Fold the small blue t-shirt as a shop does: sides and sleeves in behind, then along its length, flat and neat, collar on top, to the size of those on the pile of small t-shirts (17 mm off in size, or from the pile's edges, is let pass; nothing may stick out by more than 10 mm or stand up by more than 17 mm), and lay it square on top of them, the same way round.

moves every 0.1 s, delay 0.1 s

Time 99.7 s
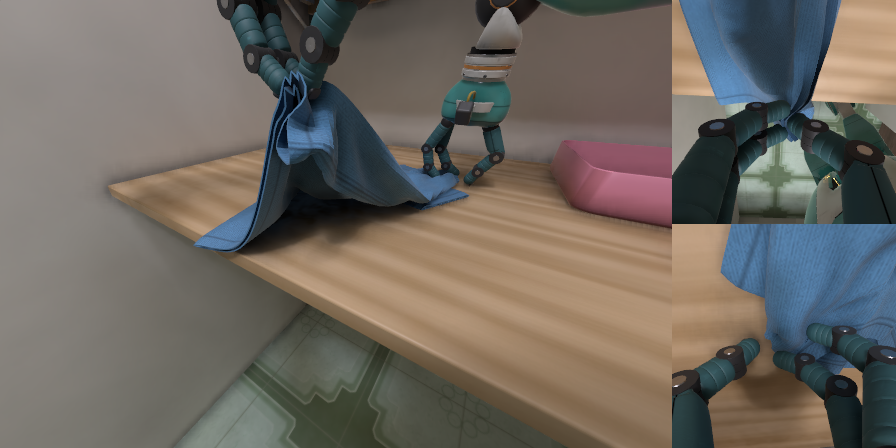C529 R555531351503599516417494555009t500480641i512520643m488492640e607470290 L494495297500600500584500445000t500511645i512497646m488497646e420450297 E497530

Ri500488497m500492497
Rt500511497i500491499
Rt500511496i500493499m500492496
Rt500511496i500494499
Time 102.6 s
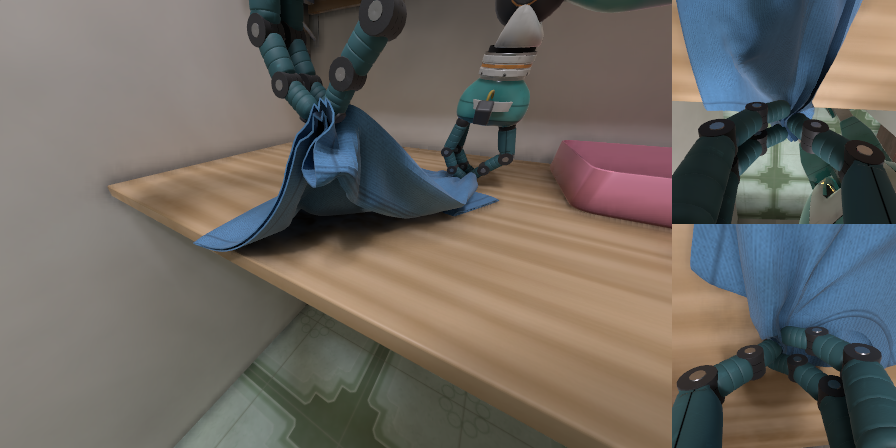C529 R561530349503599516417494555000t500489641i512505642m488491642e611469286 L499499296500600500584500445000t500511645i512497646m488497646e425452299 E497530

R507500499 L504503499
R506499499 L504503500
hold
hold
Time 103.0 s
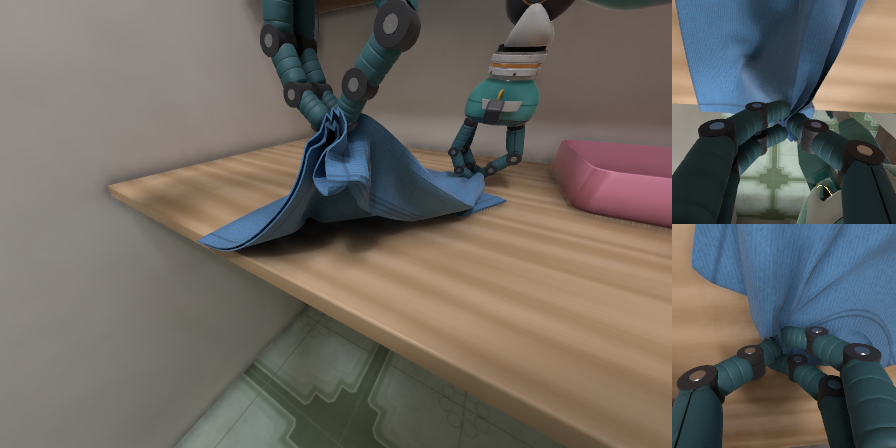C529 R563530349503599516417494555000t500489641i512505642m488491642e613468285 L500500296500600500584500445000t500511645i512497646m488497646e426452299 E497530

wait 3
Ri500494498
Rt500510495i500496499m500494496
R501500499t500497501i500509503m500513503
R503500499t500480504i500526505m500532505
R503499498t500475504i500526504m500544504
R503498498t500476503i500526502
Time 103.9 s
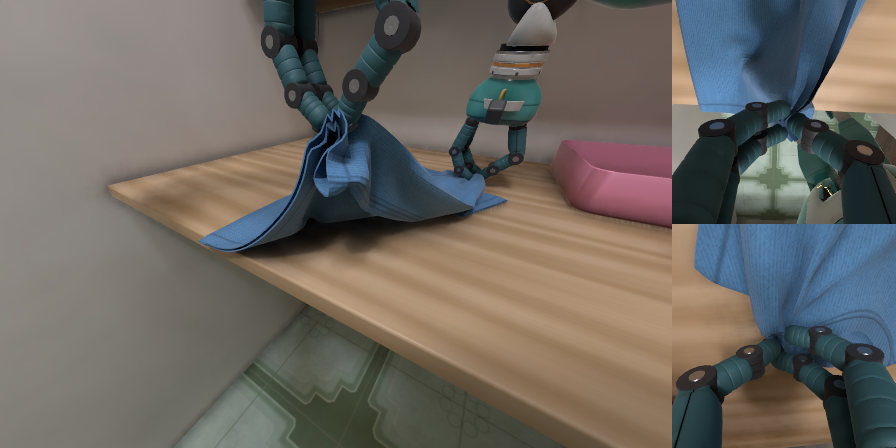C529 R564530348503599516417494555004t500485643i512512644m488501644e613468285 L500500296500600500584500445000t500511645i512497646m488497646e426452299 E497530

R503497497i500517500
R505496496i500509500
R506494496
R504493495
